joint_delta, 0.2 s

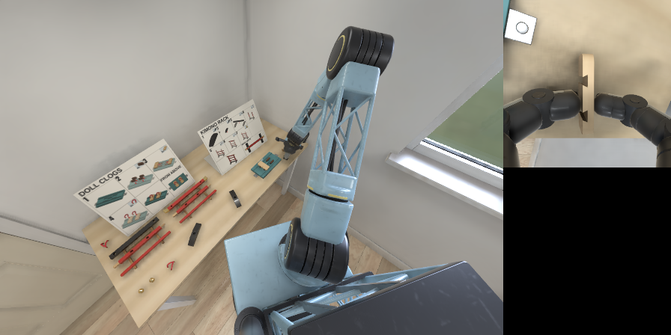R joints 32 48 11 117 29 -11 -17, 687 -262 28, 40 -15 -90, 69 -60 41, 10, tips 0 -18 157, 30 100 174, 0 16 160, -30 110 169. Torso joints 503. Base. Camera 10 183 905, 56 -16 -81, -27 -96 0

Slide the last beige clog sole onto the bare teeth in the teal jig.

R496489498509503503502516t500491500i500514492m500509500r500508494
